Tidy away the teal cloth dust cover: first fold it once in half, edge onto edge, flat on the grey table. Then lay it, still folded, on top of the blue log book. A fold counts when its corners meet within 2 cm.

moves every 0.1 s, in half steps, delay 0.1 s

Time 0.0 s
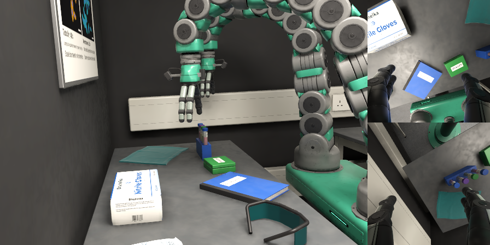C509 R528530625500600500469500405126t500425646i512574647m488574647e580447592 L506536509500600500531500595126t500575645i512426647m488426647e563455486

hold
R492506493t500506500i500494500m500494500
R479510484t500512500i500489500m500489500
R464516473500502500500t500511500i500489500m500489500
R451522462t500509499i500490499m500490499
R441528456502502500500t500507500i500489500m500489500
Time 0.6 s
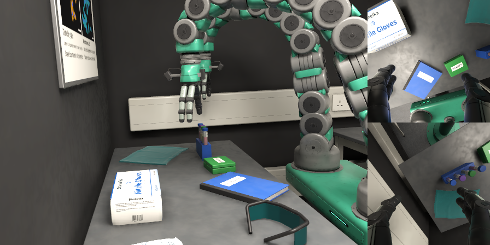C509 R522533621500600500468500405109t500436646i512562647m488562647e577448591 L506536509500600500531500595126t500575645i512426647m488426647e563455486

R431530449502504500500t500506500i500489500m500489500
R426532445t500506500i500488500m500488500
R422534442500502500500t500506500i500489500m500489500
R422534442502504502500t500507500i500489500m500489500
R422532442502504502500t500508500i500488500m500488500
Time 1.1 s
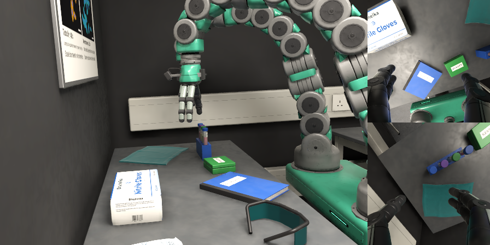C509 R503542607502600501465502406083t500446646i512546647m488546647e560454584 L506536509500600500531500595126t500575645i512426647m488426647e563455486

R422534442t500509500i500488500m500488500
R422534444500502502500t500509500i500488500m500488500
R422532444502504502500t500509500i500488500m500488500
R422536444t500509500i500495500m500495500
R424534444500504502500t500511500i500495500m500495500
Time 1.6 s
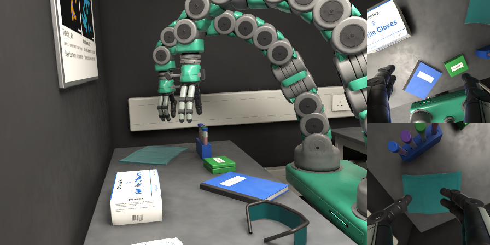C509 R482551592503600503462504407053t500459646i512529647m488529647e541463576 L506536509500600500531500595126t500575645i512426647m488426647e563455486

R424534444t500512500
R428544447502504502500t500503499i500496499m500496499
R429550449t500511497i500490497m500490497
R441562458t500504500i500499500m500499500
R454570469500502504500t500509498i500495499m500495499
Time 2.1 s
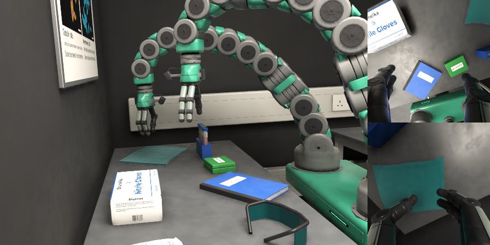C509 R462562577503600504460505409032t500472644i512521645m488521645e523476570 L506536509500600500531500595126t500575645i512426647m488426647e563455486

R469572480t500500501i500504501m500504501
R481562489
R488550495i500504501m500504501
R492536497
R496520498
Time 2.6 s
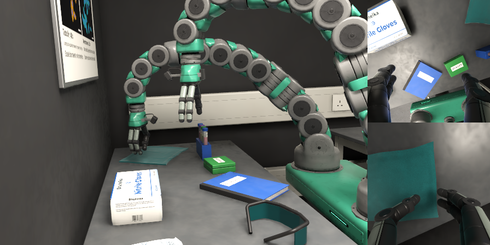C509 R456578573502600504459504409033t500474645i512524646m488524646e514488567 L506536509500600500531500595126t500575645i512426647m488426647e563455486

R498508500
R500502500500500500500
hold
hold
R502500500
R504504500500498500500
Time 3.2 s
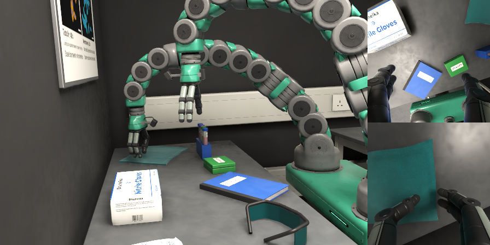C509 R456580573502600504459504409034t500474645i512525647m488525647e514489567 L506536509500600500531500595126t500575645i512426647m488426647e563455486

R504506500500496500500
R506508498500496500500
R506508498500496500500
R506508498
R506508498500498500500
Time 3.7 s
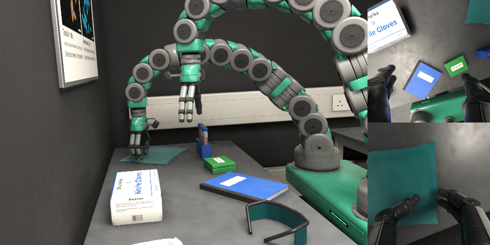C509 R457582573502600504462504408034t500474645i512525647m488525647e515489566 L506536509500600500531500595126t500575645i512426647m488426647e563455486

R508508499500496500500
R506510498
R502510498
R500510500
R500510500
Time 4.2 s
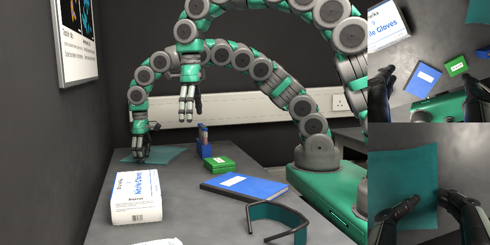C509 R458584572502600504463504407034t500474645i512525647m488525647e515489566 L506536509500600500531500595126t500575645i512426647m488426647e563455486

R500512500
R500512500
R498512500
R498512500
R500500500
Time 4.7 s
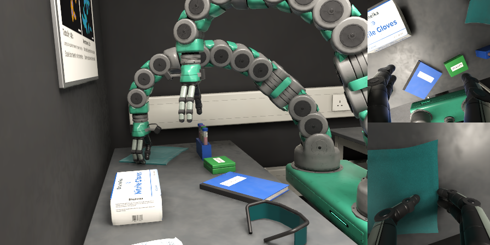C509 R458587572501600504464504407033t500474645i512524646m488524646e515490566 L506536509500600500531500595126t500575645i512426647m488426647e563455486

Ri500502501m500502501
hold
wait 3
Rt500504500i500496500m500496500
R500502500i500495500m500495500
R500504500t500504500i500495500m500495500
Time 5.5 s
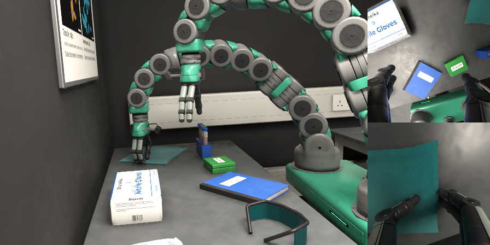C509 R458587572502600504464504407033t500474645i512525647m488525647e515490566 L506536509500600500531500595126t500575645i512426647m488426647e563455486

R500506500t500504500i500495500m500495500
Rt500504500i500495500m500495500
Rt500504500i500495500m500495500
Rt500504500i500495500m500495500
Rt500504500i500495500m500495500
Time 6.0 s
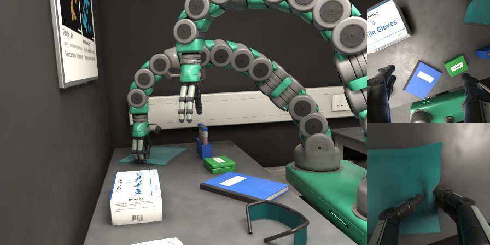C509 R458587572501600504464504407019t500480645i512516646m488517646e515490566 L506536509500600500531500595126t500575645i512426647m488426647e563455486

R500506500t500504500i500496500m500495500
Rt500504500i500496500m500495500
Rt500504500i500496500m500495500
Rt500504500i500496500m500495500
Rt500504500i500496500m500495500
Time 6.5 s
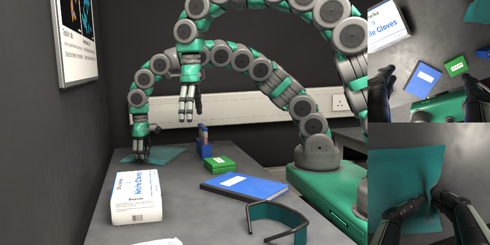C509 R458587572502600504464505407009t500485645i512511646m488511646e515491565 L506536509500600500531500595126t500575645i512426647m488426647e563455486

Rt500504500i500496500m500495500
Rt500499500i500495500m500495500
Ri500495500m500494500
Ri500494500m500494500
Ri500494499
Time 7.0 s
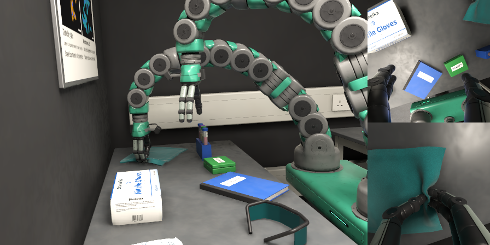C509 R458587572501600504464505407003t500485645i512506647m488505647e515490565 L506536508500600500531500595126t500575645i512426647m488426647e563455486

Rt500502500i500498499m500497499
Rt500508498i500495497m500494497
R502500506t500513495i500491495m500490495
R503488510t500514494i500490495m500489494
R507474519
R510460527
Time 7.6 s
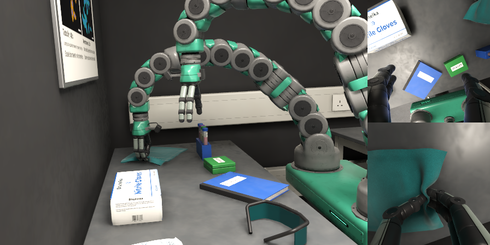C509 R459585574501600504464504407000t500486645i512504646m488503647e515490566 L506536509500600500531500595126t500575645i512426647m488426647e563455486

R515460539m500490495
R519468547
R520478554
R522488556
R522496558
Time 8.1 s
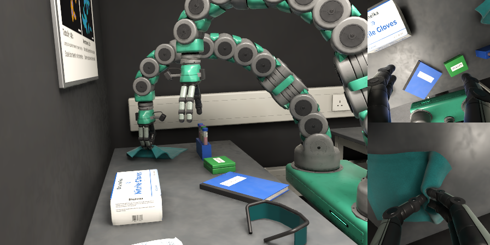C509 R463577585501600504464504407000t500486645i512504646m488503647e520483573 L506536509500600500531500595126t500575645i512426647m488426647e563455486

R522500558
R522504558
R522506558
R520508558
R520512556
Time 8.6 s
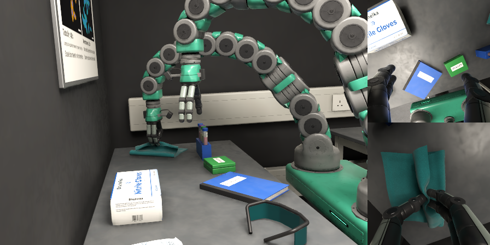C509 R470578601502600504464504407000t500486645i512504646m488503647e524481582 L506536509500600500531500595126t500575645i512426647m488426647e563455486

R519518549
R519522545
R515520537
R510514525
R505508512
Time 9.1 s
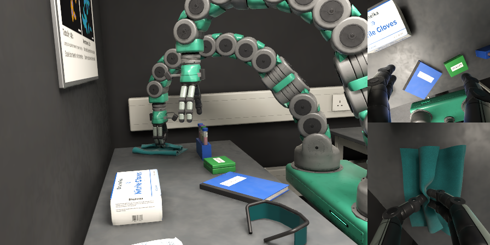C509 R474583612502600504464504407000t500486645i512504646m488503647e526482591 L506536509500600500531500595126t500575645i512426647m488426647e563455486

hold
hold
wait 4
Rt500510496i500494497m500494496
Rt500499499i500508500m500508500
Rt500488500i500520500m500519500
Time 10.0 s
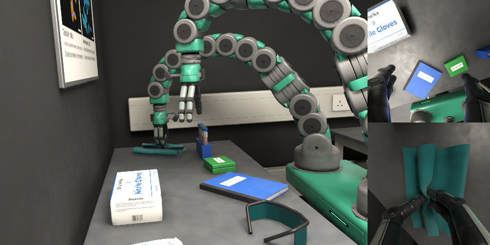C509 R475583613502600504464504407000t500486645i512504646m488503647e526483592 L506536509500600500531500595126t500575645i512426647m488426647e563455486

Rt500484501i500520500m500520500
Rt500485501i500520500m500521500
Rt500493500i500511500m500512500
hold
hold
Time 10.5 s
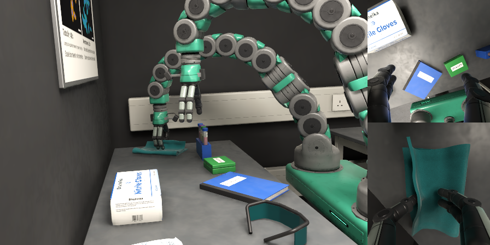C509 R475583613502600504464504407039t500470645i512527646m488527647e526483592 L506536509500600500531500595126t500575645i512426647m488426647e563455486

hold
hold
R500496502
R500490504
R502480506
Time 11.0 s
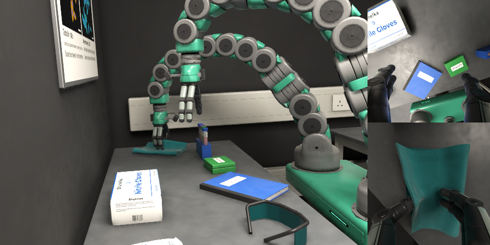C509 R475583613502600504464504407041t500470645i512529646m488529647e526482592 L506536509500600500531500595126t500575645i512426647m488426647e563455486

R504468506
R508456507
R514444507
R522434502
R532430494
